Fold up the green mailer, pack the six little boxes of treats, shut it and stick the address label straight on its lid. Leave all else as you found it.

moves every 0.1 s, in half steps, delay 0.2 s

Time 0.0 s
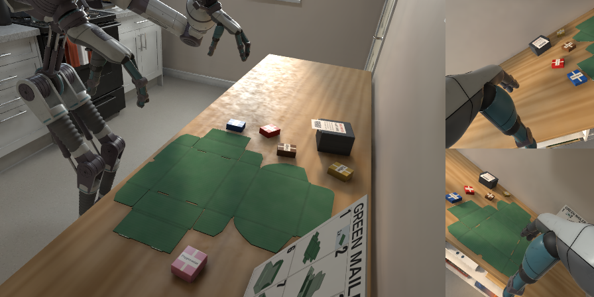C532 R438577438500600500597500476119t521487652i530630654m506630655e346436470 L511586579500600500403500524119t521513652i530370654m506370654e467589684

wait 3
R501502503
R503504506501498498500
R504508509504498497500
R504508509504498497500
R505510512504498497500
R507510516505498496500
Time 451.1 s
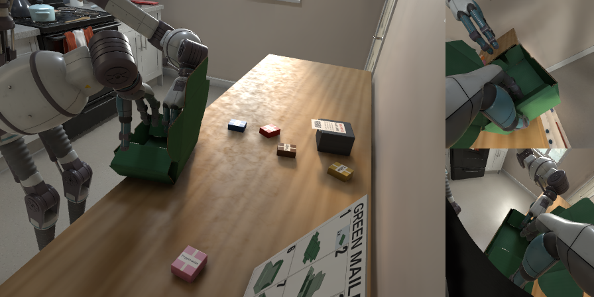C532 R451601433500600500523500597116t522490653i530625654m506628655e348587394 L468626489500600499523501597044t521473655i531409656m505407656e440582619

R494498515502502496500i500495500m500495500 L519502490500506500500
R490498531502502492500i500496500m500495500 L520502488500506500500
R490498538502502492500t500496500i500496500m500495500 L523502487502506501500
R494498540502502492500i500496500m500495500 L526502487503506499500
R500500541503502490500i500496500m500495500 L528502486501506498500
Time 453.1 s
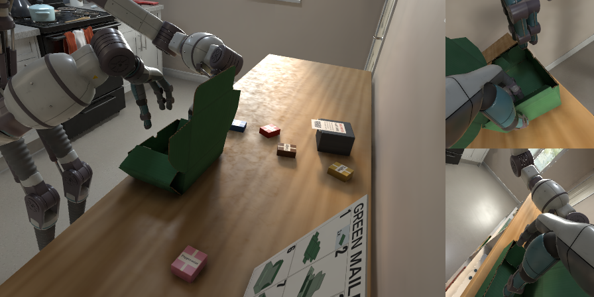C532 R459601469528596506530485594084t522490653i530594655m506596655e346603410 L491626478500600499543501590042t521472655i532411657m505409656e449579596

R517506535503504490500i500495500m500495500 Li500504500
R517506532502502492500i500495500m500495500
R509502521i500494500m500495500
Ri500494500m500495500
R500500500501500498500i500494500m500495500
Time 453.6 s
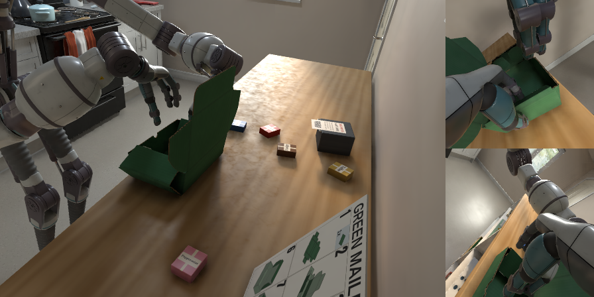C532 R464602478535593508531481593076t522490653i529586655m506588655e347606415 L490626478500600499543501590041t521472655i532411657m505409657e449579596

Ri500494500m500495500 L500502500
Ri500494500m500495500
Ri500494500m500495500
Ri500494500m500495500
Ri500494500m500495500
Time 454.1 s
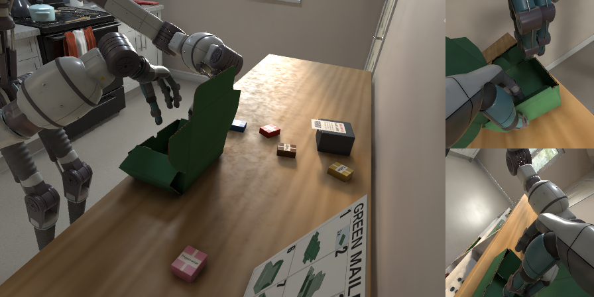C532 R464602478536593508531480593067t522490653i529576655m506580655e347607415 L490626478500600499543501590041t521472655i532412657m505409657e449579596

Ri500494500m500495500
Ri500494500m500495500
Ri500495500m500495500
Rm500495500
Rm500495500
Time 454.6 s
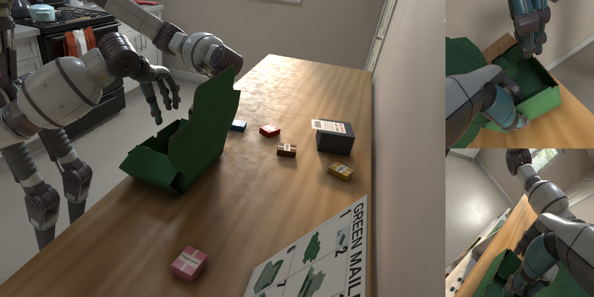C532 R464602478536593508531480593058t522490653i529567655m506572655e347607415 L490626478500600499543501590041t521472655i532412657m505409657e449579596

Ri500499499m500498500
Rt500505501i500497498m500499499
Rt500501500i501500500m500499500
Rt500503500i500501501m500497500
Rt500503499
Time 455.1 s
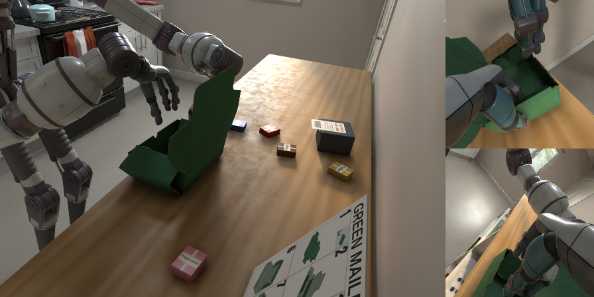C532 R464602478536593508531480593051t522493654i529562654m506567654e347607415 L490626478500600499543501590041t521472655i532412657m505409657e449579596

Rt500504500
Rt500504500
Rt499505500
hold
Rt500504500
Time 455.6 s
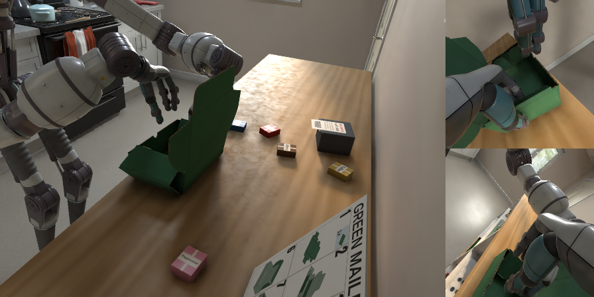C532 R464602478536593508531480593045t522498653i529564655m506564654e347607415 L490626478500600499543501591041t521472655i532412657m505409657e449579596

Rt500506500
Rt500507500
Rt500509500
Rt500509500
Rt500510500
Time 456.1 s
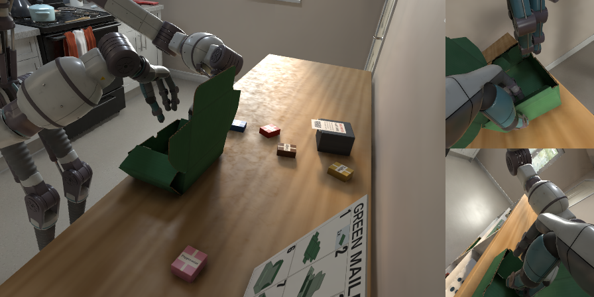C532 R464602478536593508531480593036t521507653i529564655m506564654e347607415 L490626478500600499543501591041t521472655i532412657m505409657e449579596

Rt500511500
Rt500511500
Rt500511500
Rt500511500
Rt500510500
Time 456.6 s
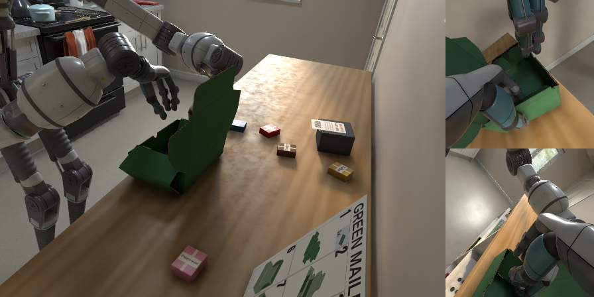C532 R464602478536593508531480593020t522523653i529564655m506564654e347607415 L490626478500600499543501591041t521472655i532412657m505409657e449579596

Rt500510500
Rt500509500
Rt500508500
R507502504500502500500t500507500
R518504512t499507500
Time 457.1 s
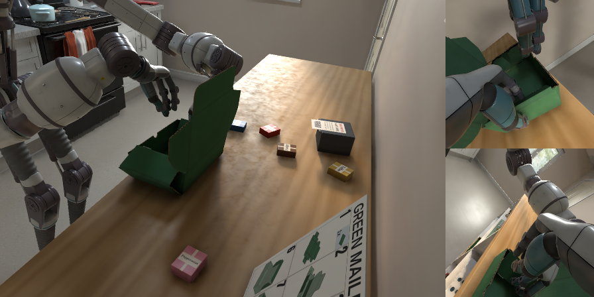C532 R464602478536593508531480593005t522539654i529564655m506564654e347607415 L490626478500600499543501591041t521472655i532412657m505409657e449579596

R528506520500502500500t499507500 Li500504500
R532508520500504500500t500507500e525506525 Lm500503500
R531510519t500504499i500498499m500499500
R529510518500504500500t501506498i500496498m500498499 Li500503500
R528512515t501506497
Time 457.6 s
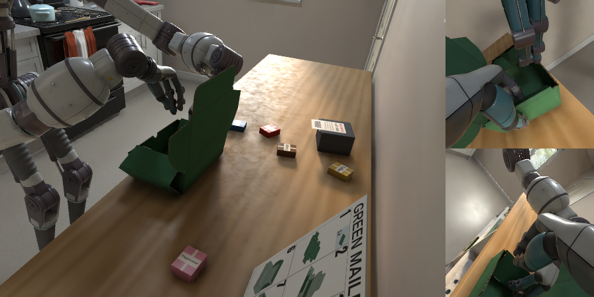C532 R470604482536593507533480592000t521549654i529565655m506564654e353608420 L490626478500600499543501590040t521472655i532412657m505410657e449579596

R526518514498504499500t501509497i500494498m500498499
R523524513
R518528508501504498500t501507498i500495498
R512524502t501506498
Rm499500500
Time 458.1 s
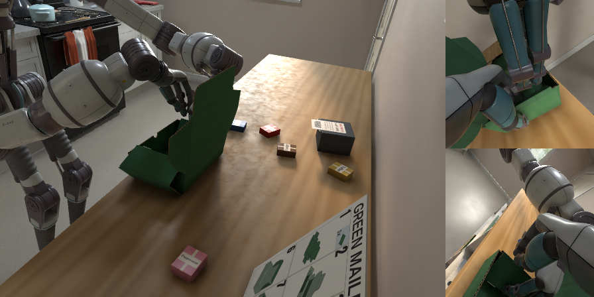C532 R477609486536593506536481591000t521550653i530564655m506562654e356609424 L490626478500600499543501591040t521472655i532412658m505410657e449579596

Rm499500500
R500500500t501505499i499496499m500500499
Rm501500500
R500502500t502513496i499491496m501498499
R500506500t503524490i499483492m501494497
R500510500t504531485i499478489m501491495
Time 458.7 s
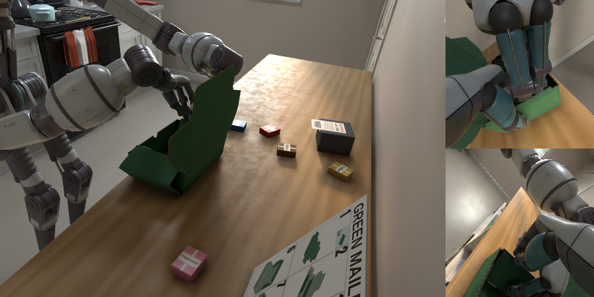C532 R478611486537593506536480591000t521550653i529565655m506563653e355609425 L490626478500600499542501591040t521472655i532412658m505410657e449579596

R500512500i500478490
R501510498m500492496
R499510497
R499508497
R498510499t505528487i499475490m500491496
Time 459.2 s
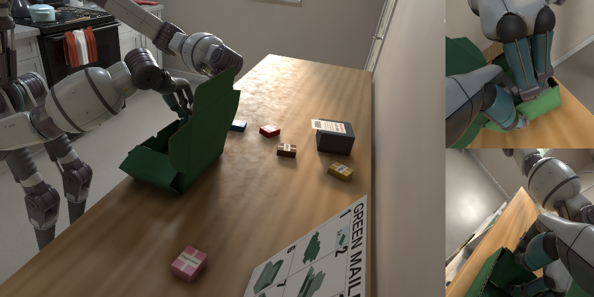C532 R478613486537593506536480591000t520553652i529564655m506561653e354610425 L490626478500600499542501591040t521472655i532412658m505410657e449579596

R499514497t504523490i500478491m500492497
R499518497499500502500t504519492i499482493m501495498
R499518497t504516494i499487495m501497499
R502516496t504513496i501490497m501499500
Rt503509497i502493498m500501500
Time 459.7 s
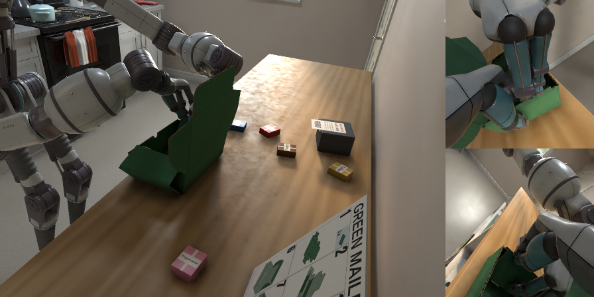C532 R478614486537593506536479591000t519550653i527561654m506559653e354610425 L490626478500600499542501591040t520471655i532412658m505410657e449579596

Rt502505498i501495498m500501500
hold
Rt502505499
hold
hold
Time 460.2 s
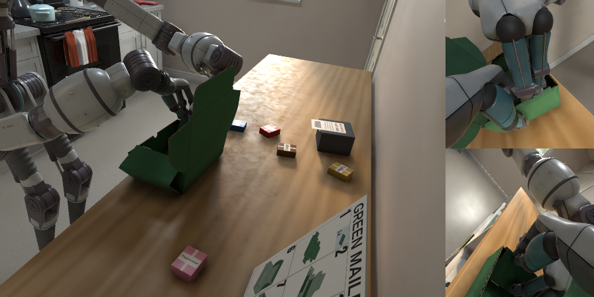C532 R478613486537593507537479591000t520550653i529563655m506560653e354610425 L490626478500600499542501591040t520471655i532412658m505411657e449579596

hold
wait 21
Lt499500500i500497500m500497500
Lt499500500m500498500
Lt500499500i500496500m500498499
Lt500499500i500496501m500498500
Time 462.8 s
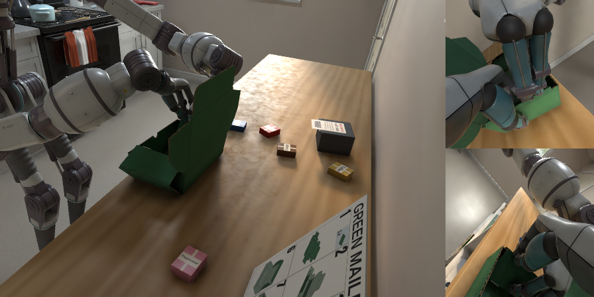C532 R478613486537593507536479591000t520550653i529563655m506560653e354610425 L490626478500600499542501591043t520472655i532410658m505409657e449579596

Li500496500m501497500
Lm501496501
hold
hold
Li500502500m499500500
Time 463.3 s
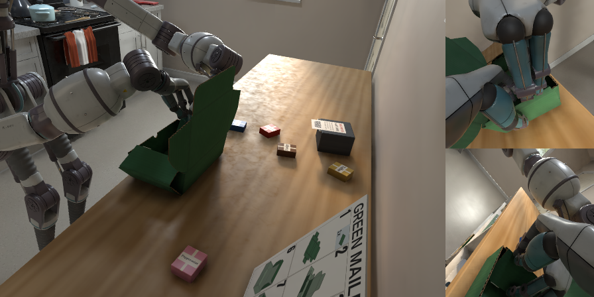C532 R478613486537593506536479591000t520550653i529563655m506560653e354610425 L490626478500600499542501591048t520472655i532404658m506404657e449579596

Li501502500
hold
Li501502500
hold
Li499502500
L503502499
L504504497
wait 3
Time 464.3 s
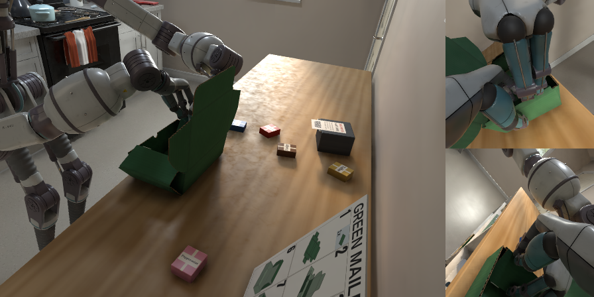C532 R478613486537593506536479591000t520550653i529563655m506560653e354610425 L490626478500600499542501591047t520472655i532406658m505404657e449579595

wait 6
R500514500
R502508501
R502502501
R502496501 L502502501
R503492504i500494498
R504492509t502503499i500499499m500502501
R502502508t502504499i500498499
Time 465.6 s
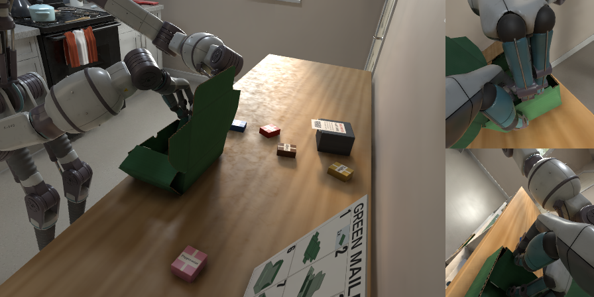C532 R478613486536593506537480591000t520550653i530563655m506560653e355609424 L491626478500600499542501591047t520472655i532406658m505404657e449579596

R501512503t502505498i500497498m500502500
R498516499t502507498i500495498m500500499
R496514498t502509497i499493497m500499499
R498510499t502509497m500498499
R499512497t502510497i499492497
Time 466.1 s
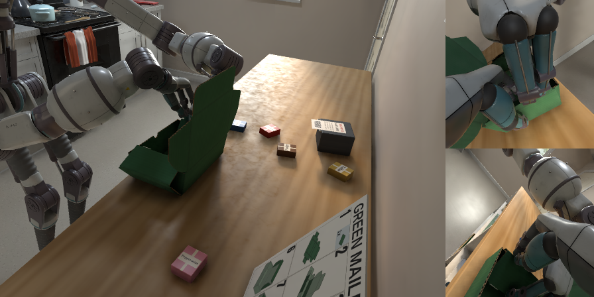C532 R479614487536593506537480591000t521551652i530564655m506562653e355610425 L491626478500600499542501591047t520472655i532406658m505404657e449579595

R499514497t502511496i500491496
R497516496
Ri500488496m501496499 Li500502500
Rt502505498i499491498m500498500 Li500503500
Rt502503499i499493498
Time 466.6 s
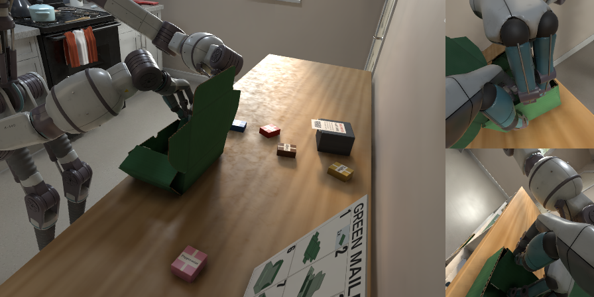C532 R478614486537593506536480591000t520553652i530564654m506562653e354610425 L491626478500600499542501591046t520472655i532406658m505404657e449579595

Rm500499500 Li501503500
Rt502505499i500498498m500502500 Li501503500
Rt502506498i500496498m500501499 Li501503500
Rt502505499i500493499m500499500 Li500503500
Li499503500
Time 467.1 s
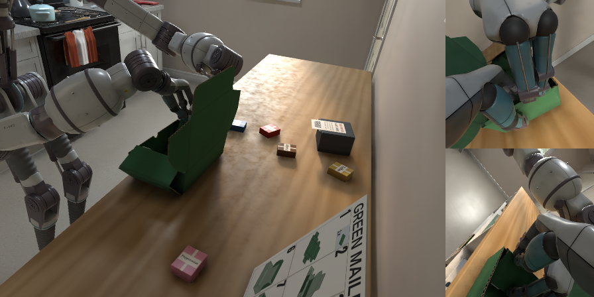C532 R478614486537593506536480591000t520551653i529564654m506562654e354610425 L491626478500600499542501591046t520472655i533407658m505404657e449579595

Li498503499
Li498501499
Li498500499
hold
Li501501500
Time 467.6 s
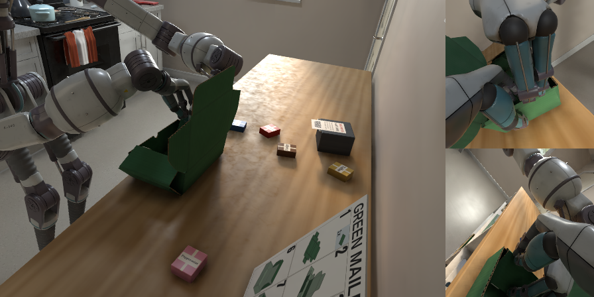C532 R478614487537593506536479591000t520550653i530563655m506561654e354610425 L490626478500600499542501591046t520472655i531407657m505404657e449579595

Li503502501
Li504504501
hold
Li501504500
Lt501496498i497499499m501506497
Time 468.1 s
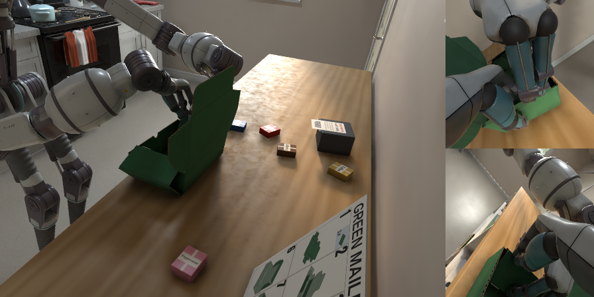C532 R478614486537593506536480591000t520550653i530563655m506561654e354610425 L491626478500600499542501591046t520472655i534408658m505404657e449579595

Lt501498498i496511498m500509500
Lt501500497m500513496
Lt501499498i498510499m500513496
Lt502496498m500513495
Rt501503499i500499499m500502500 Lt503491499m500512495
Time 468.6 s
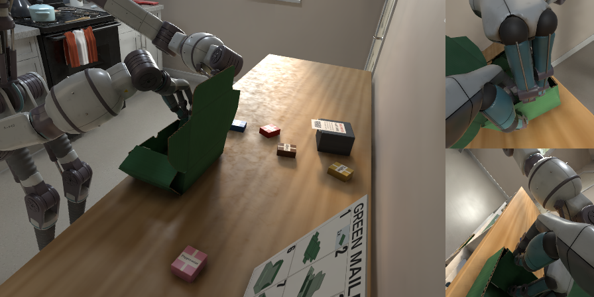C532 R478614486537593506536479591000t520550653i530563655m506561654e354610425 L490626478500600499543501591037t520472653i531414657m505415655e449579595

Ri500498499 Lt503487499i499504499m500512495
Rt502506498i500494498m500499499 Li499504499m501511495
Rt502504499i500492498m500498500
hold
hold
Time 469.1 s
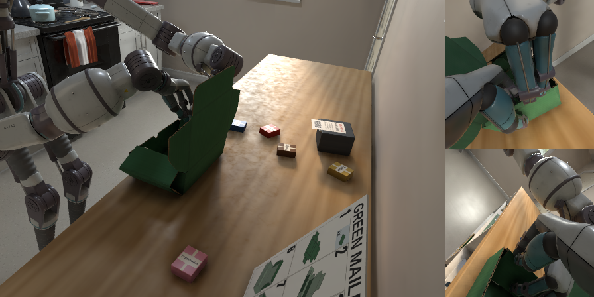C532 R478614487537593506536479591000t520551653i530564655m506562654e354610425 L491626478500600499543501590030t522470653i529419656m505420652e449579595

Rt501502500i500500499m500502500
Rm500503500
Rt501504499i499499499m500502500
Rt502505498i499492498m500497499
Li499504499
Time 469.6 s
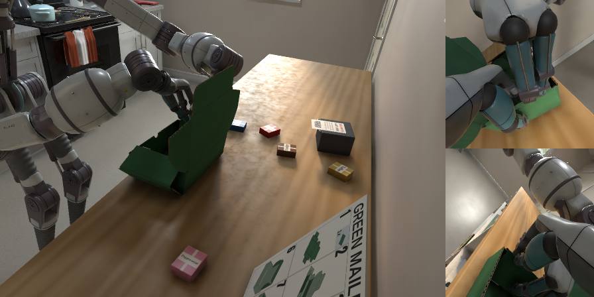C532 R478614486537593506537480591000t520551653i530565655m506563654e354610425 L491626478500600499543501590030t522470653i529419656m505421652e449579595

Li499505498
Rt501503499i500499498m500502500 Li499506498
Ri500499499
Rt502506498i500497498m500501500 Li499504499
Rt502505499i500492498m501497500
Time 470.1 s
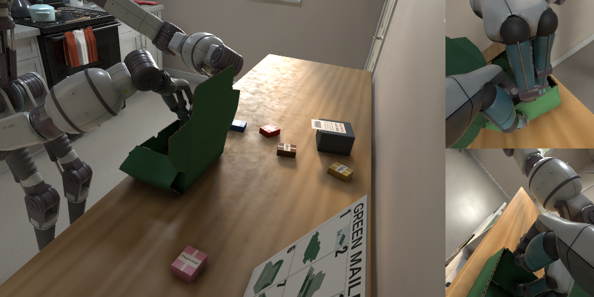C532 R478614487537593506536480591000t520550653i529564655m505562654e354610425 L491626478500600499543501590029t522470653i528421655m505421652e449579595

L501506498
L501508498
Rm500498499 L501512498
L501514498i501503500
L502516501
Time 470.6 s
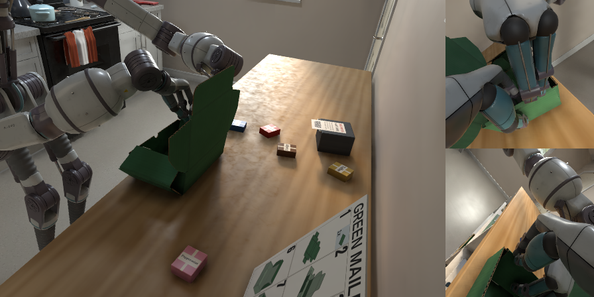C532 R478614487537593506536480591000t520550653i530563655m506561654e354610425 L491626478500600499543501590028t522470653i527421655m505422651e449579595

L502520501
L500522500
L500522500
L500522500
hold
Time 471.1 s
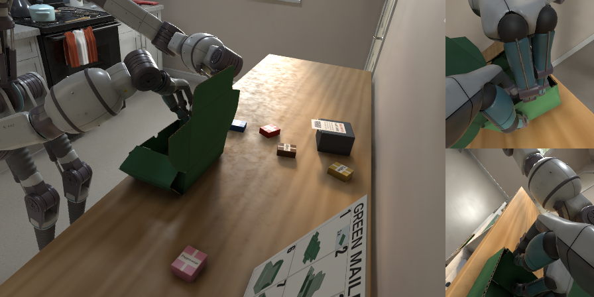C532 R478614487537593506536479591000t520550653i530563655m506561654e354610425 L491627477500600499543501590028t522470653i528422656m505423650e449579595

hold
hold
L502520501
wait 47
L501508498t501491499m500505499
L501498498t500497500i500501500m500502500
L501492498t500500499i500499500m500500499
L501490498t500500499
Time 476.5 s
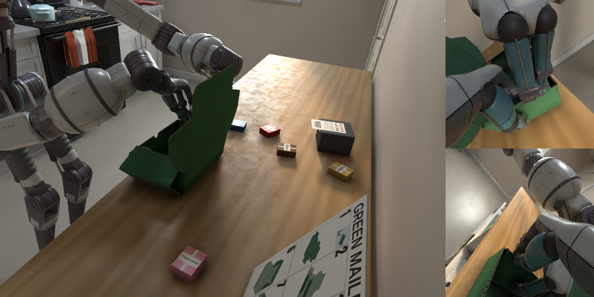C532 R478614487537593506536480591000t520550653i530563655m506561654e354610425 L490626477500600499543501590030t522472654i528421656m505423651e449579595

L499488497t500500499m500499500
L499492497t501500500i500499499m500498500
L501494498t501502500i500497499m500496500
L501494498t500505500i500493499m500491502
L500494500t500506500i501489499m500489503
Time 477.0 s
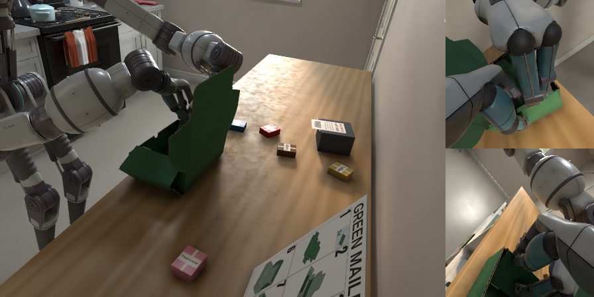C532 R478614487537593506536480591000t520550653i530563655m506561654e354610425 L490623477500600499543501591035t522474653i528418655m505420650e450578595

L500496500t499503500i501488499m500491503
L500496500t500499500i502492499m501495502
L502496501t500497500i501500500m501496502e505490503
L502498501t500497500
Li500503500m500499500
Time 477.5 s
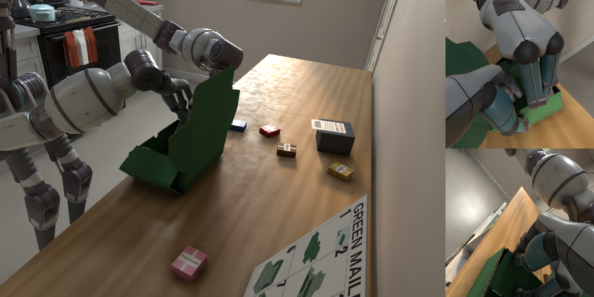C532 R478614487537593506536480591000t520550653i530563655m506561654e354610425 L490621477500600499543501590051t522477653i530405654m506408654e450576596

Li500502500
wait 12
Lm499501500
Lm499501501
hold
hold
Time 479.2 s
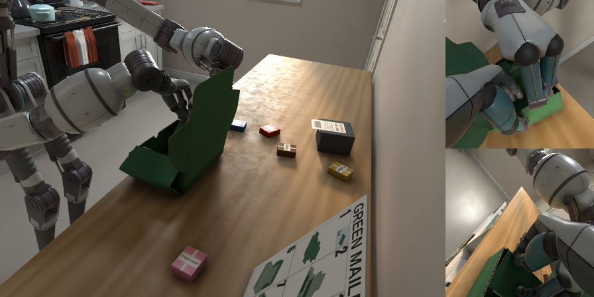C532 R478614487537593506536480591000t520550653i530563655m506561654e354610425 L490620477500600499543501591048t522476653i530409654m505407654e450576596

hold
Lm501500500
hold
hold
hold
Lm500500499
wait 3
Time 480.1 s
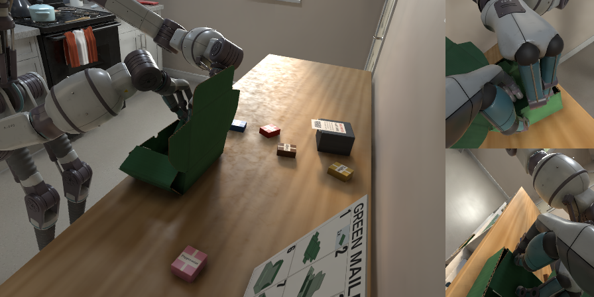C532 R478614487537593506536480591000t520550653i530563655m506561654e354610425 L490621477500600499542501591047t522476653i530409654m506407654e451576596

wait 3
R501516498
R500520496
Re494508506
R500522496
R500524496 Lm500501500
R501526494 Lm500502500
hold
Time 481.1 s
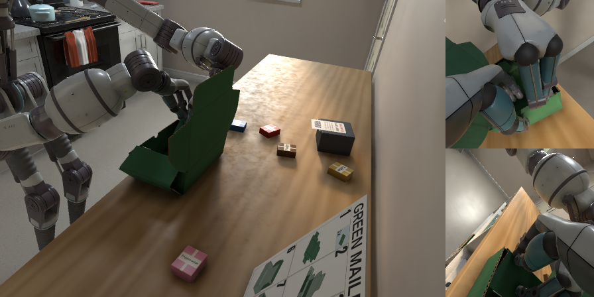C532 R478614487537593506536479591000t520550653i530563655m506561654e354610425 L490621477500600499542501591047t522476653i530409654m506407654e451576596

hold
hold
L504508497
L503516499
L502520501
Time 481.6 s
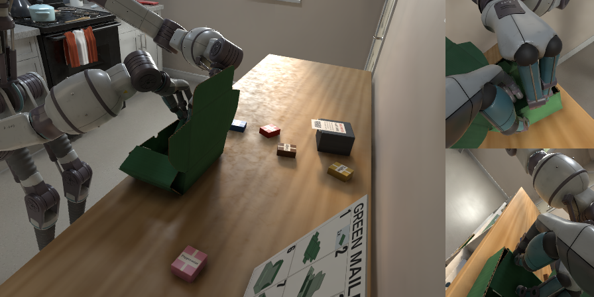C532 R478614486537593506536479591000t520550653i530563655m506561654e354610425 L490621477500600499542501591047t522476653i530409654m506409654e450576596

L504520500
L504520500
L504520500
L504520500
L504518500m500500501
